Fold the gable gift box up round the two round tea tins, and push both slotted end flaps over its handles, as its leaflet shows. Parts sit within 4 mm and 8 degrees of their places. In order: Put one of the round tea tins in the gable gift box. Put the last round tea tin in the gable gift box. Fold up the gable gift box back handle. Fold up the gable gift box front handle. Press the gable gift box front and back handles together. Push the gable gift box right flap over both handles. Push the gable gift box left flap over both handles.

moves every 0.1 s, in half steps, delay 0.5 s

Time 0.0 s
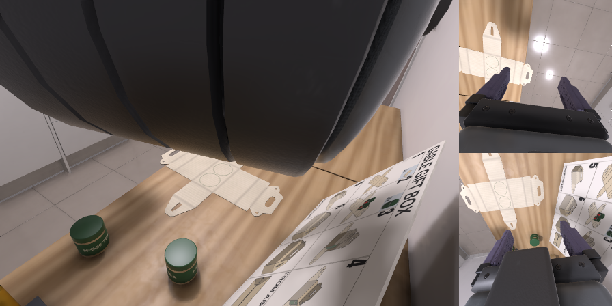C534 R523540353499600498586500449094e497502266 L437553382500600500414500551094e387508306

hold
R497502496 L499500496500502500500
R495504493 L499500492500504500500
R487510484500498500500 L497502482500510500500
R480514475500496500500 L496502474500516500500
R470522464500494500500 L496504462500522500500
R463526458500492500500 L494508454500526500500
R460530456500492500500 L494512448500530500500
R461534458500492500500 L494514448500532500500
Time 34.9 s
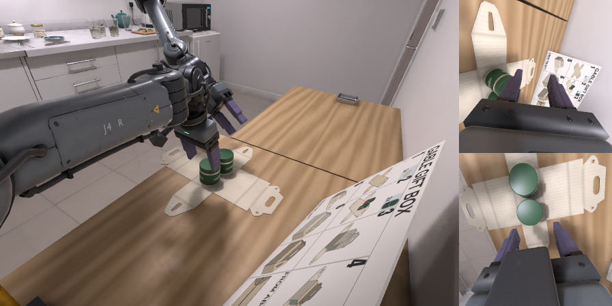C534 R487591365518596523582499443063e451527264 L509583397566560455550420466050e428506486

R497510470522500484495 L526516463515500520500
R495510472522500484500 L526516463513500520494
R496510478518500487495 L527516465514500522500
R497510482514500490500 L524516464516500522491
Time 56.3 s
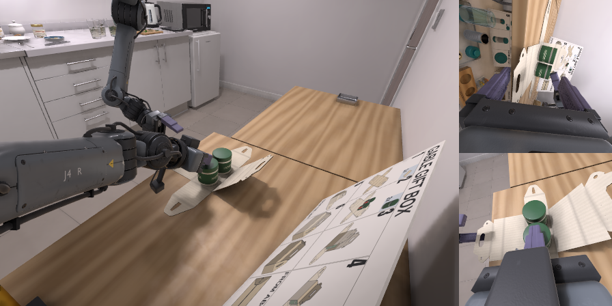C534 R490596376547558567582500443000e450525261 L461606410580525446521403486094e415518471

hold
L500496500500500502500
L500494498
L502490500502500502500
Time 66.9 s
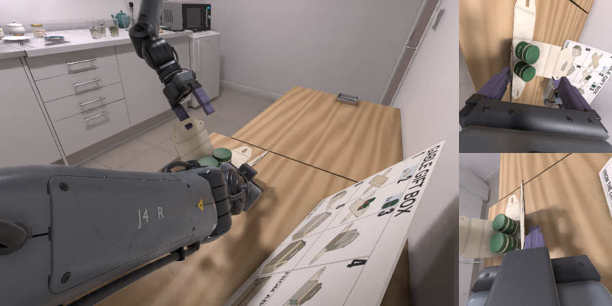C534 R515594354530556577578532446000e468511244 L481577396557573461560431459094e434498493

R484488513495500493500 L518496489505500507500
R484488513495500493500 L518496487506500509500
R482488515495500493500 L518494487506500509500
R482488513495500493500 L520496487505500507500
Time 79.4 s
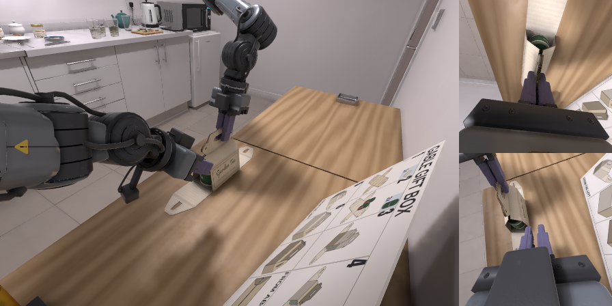C534 R490578346549566557576500435012e443500238 L497584385485597479582500442008e490502469

L499504494500492500500 B499512479
L499504494500490500500 B499512478
L497504494498490498500 B499513477
L499504494498490498500 B498513477
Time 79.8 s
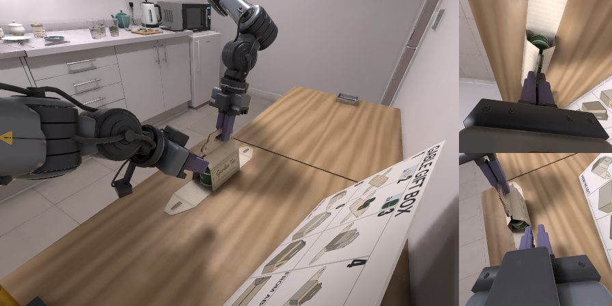C534 R488578347552566554572500431012e434500242 L497584385485597479582500442008e494502470

L499504494500490500500 B498513477
L497504494500490500500 B499513476
L497504494500490500500 B499514475
L497504494500490500500 B499514475
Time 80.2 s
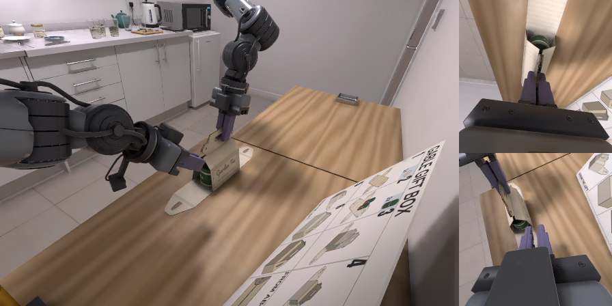C534 R486578348556566551567500426012e425500248 L497585385485597479582500443008e499503471

L497504494500490500500 B499513476
L497504494500490500500 B499513476
L499504492500490500500 B499514476
L499504492500490500500 B498514475
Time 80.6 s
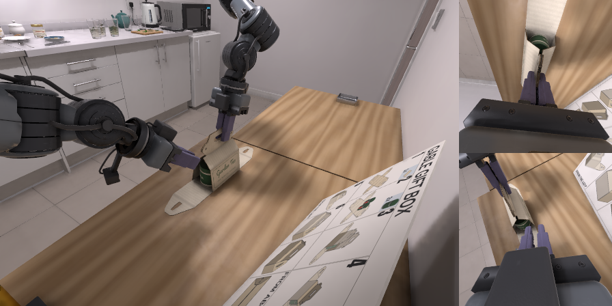C534 R483578350560566546561500421012e415500254 L497585385486597479582500442008e505504472

L499504494500490500500 B498513476
L497504494500490500500 B499513476
L497504492500492500500 B499513476
L497504492500492500500 B499513477
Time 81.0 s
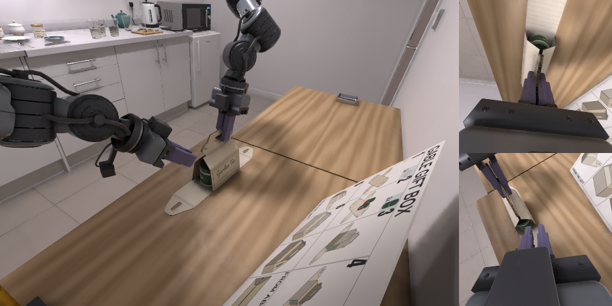C534 R481578352563566542556500417012e406500261 L497585385486597479582500443008e511505472

L497504492500490500500 B499513478
L497504494500490500500 B499512478
L497504494500492500500 B499512478
L497504494500492500500 B499512479
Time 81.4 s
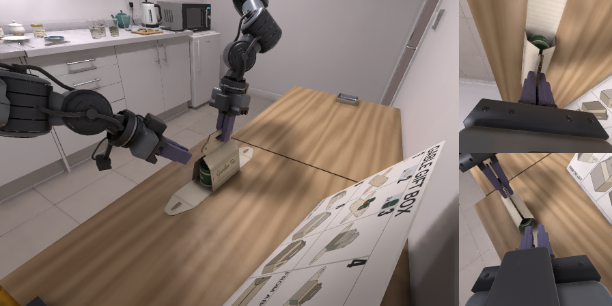C534 R479578354566566537549500413012e397500269 L497585385485597479582500442008e517505471

L497504494500492500500 B499511480
L499504494500492500500 B499510481
L499504494498492500500 B499510482
L497504494498492500500 B499510483
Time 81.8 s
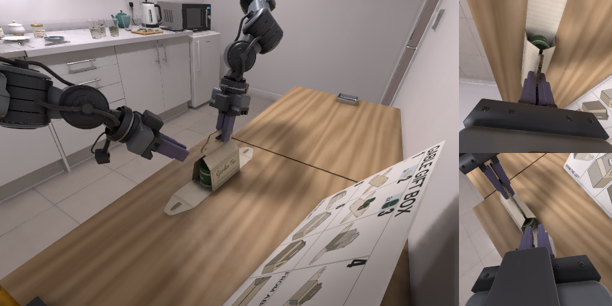C534 R477578356568566533543500410012e390500277 L497585384485597479582500442008e523506470

L497504496500494500500 B499509484
L497504496500494500500 B499508485
L497504496500494500500 B499508486
L497504496500494500500 B499507487
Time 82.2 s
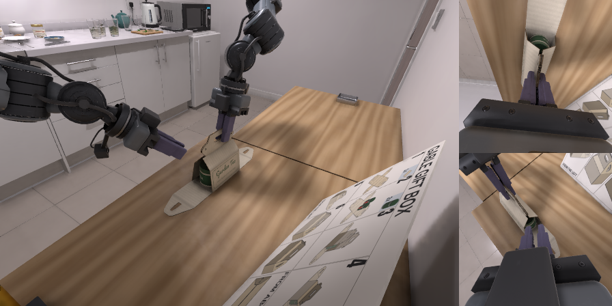C534 R475578358570566528538500407012e384500284 L497585384485597479581500442008e527507469

B499507488
L498504498500496500500 B500506489
L498504498500496500500 B500505491
L500504498500496500500 B499504492
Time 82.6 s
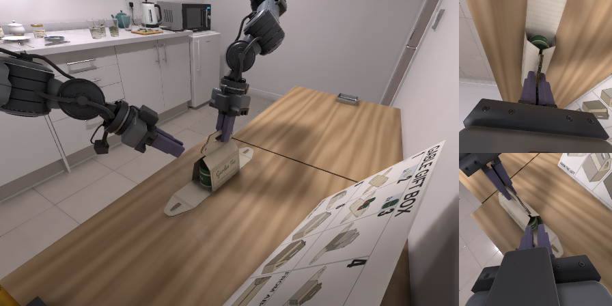C534 R474578360571566525533500406012e379500290 L497585384485597479582500442008e531507468

B499504493
L498504498500498500500 B500503495
B500502496
hold
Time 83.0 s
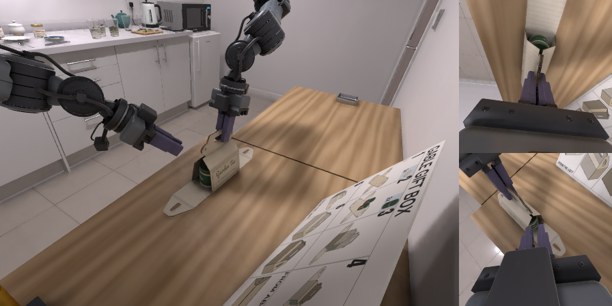C534 R473578361572566522529500404012e376500295 L497585384485597479581500442008e533508468

B500501499
hold
hold
hold
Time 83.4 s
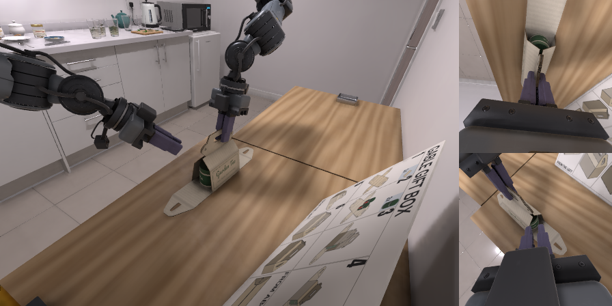C534 R473578361572566521528500404012e375500297 L497585384485597479581500442008e535508467

R497500496500498500500 L500500500
R492500491500496500500
R489502482498492502500
R486506474498488502500
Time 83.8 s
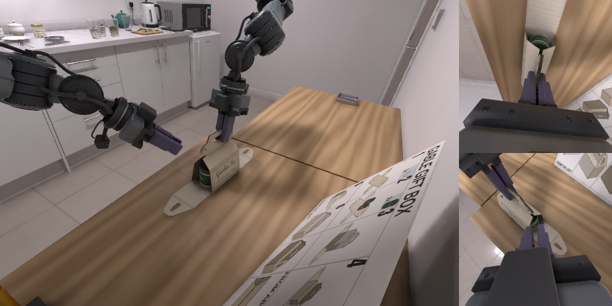C534 R473578362572566521528500404012e375500297 L497585384485597479581500442008e535508467

R482510466498486502500
R478514463498482502500
R479518461498480502500
R481522461499480504500
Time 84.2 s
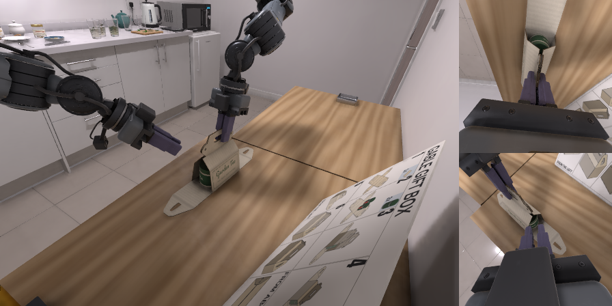C534 R472578360572566522530500405012e375497295 L497584384485597479581500442008e535508467

R484524462499478504500
R484526464499480504500
R484528466499480504500 L500500500
R487530470498480502500 L500500502498500500500
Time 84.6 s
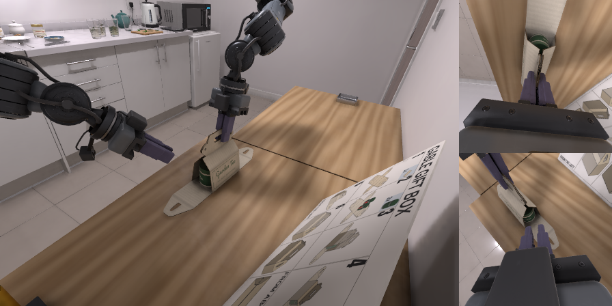C534 R468581353568568530541499409012e376490289 L497584384485597479581500442008e535508467

R490530473498478502500 L502498502
R492530479497478505500 L503496504496500503500
R496532478497480505500 L505494503495500505500
R499536480498480502500 L505492505495500505500
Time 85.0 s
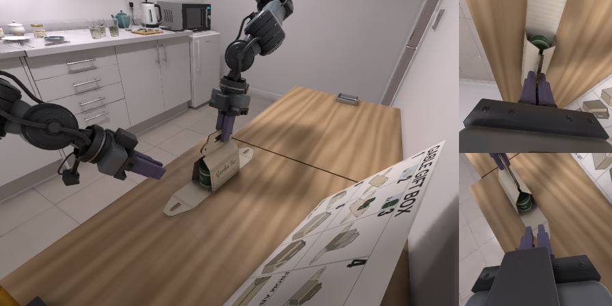C534 R464587344559570540556499417012e378486286 L497584384485597479581500442008e535508467

R501540482498480502500 L503494508495500505500
R503542483496480503500 L503496506493500505500
R504544487496482503500 L503498508492500503500
R503544491496484503500 L503496506494500503500
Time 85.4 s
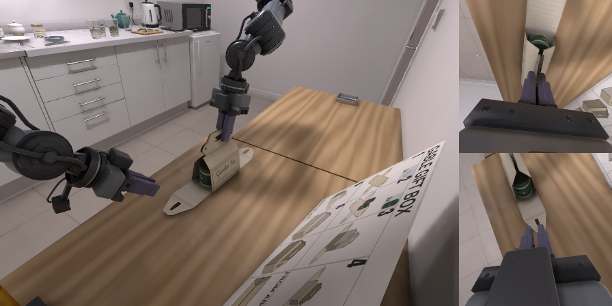C534 R462593339552572546567499426012e381487285 L497584385484596477581500442008e535507470

R501538496 L503496504495500505500
R502528500 L504498501
R501520504500500502500 L503500504
R501512504 L500500502498500500500
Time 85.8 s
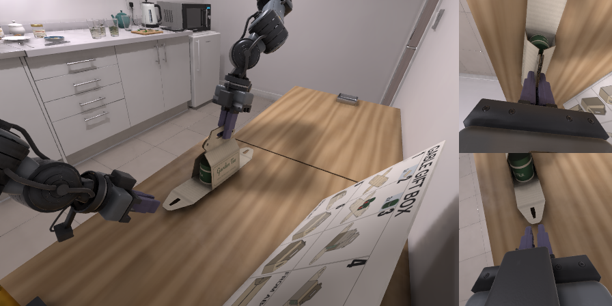C534 R463603335542574553579499438012e387493286 L498583386481594472581499442008e535506476

hold
L500498500
hold
hold
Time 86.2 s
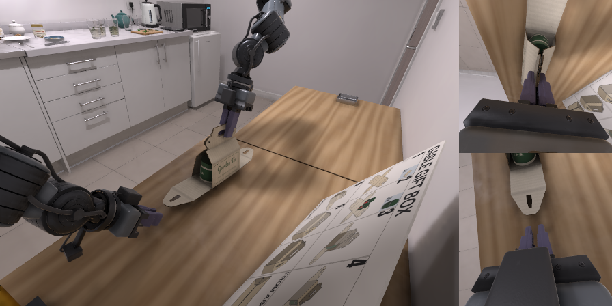C534 R463610335540575554581499441012e390498288 L499583387479593470581500442008e535505478

hold
hold
L502500502
hold
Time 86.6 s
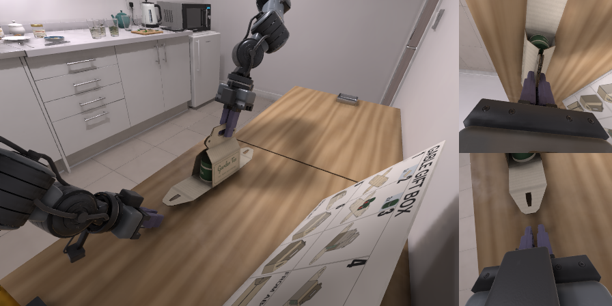C534 R463611336539575554581500441012e391498288 L499582387479593470581499442008e535505479

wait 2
R502500502
R505500505
R508500511
R513500516
R516498522
R518498523
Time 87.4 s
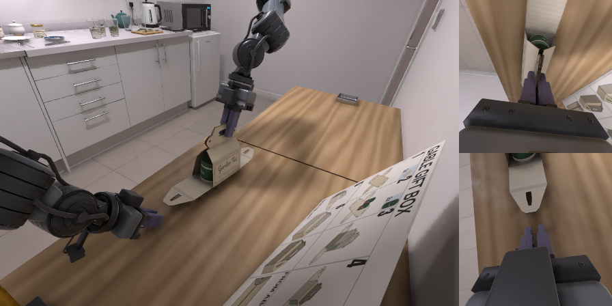C534 R463611336539575554581500441012e391498288 L499583387479593470581499442008e535505479

R516500522
R513500518
R510500513
R508500509 L499498496500500500500
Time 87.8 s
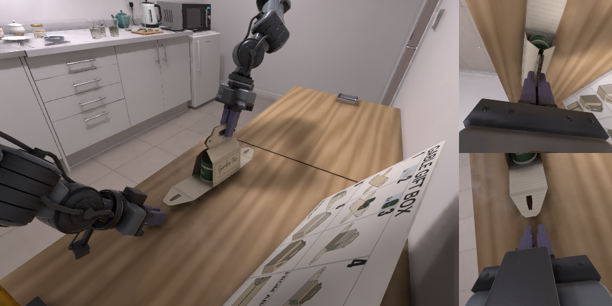C534 R465610338539575554581500441012e392500289 L499583387479593470581499442008e535505479

L499500494502500500500
L497502494504500497500
L495504495505500495500
L495504493505500495500
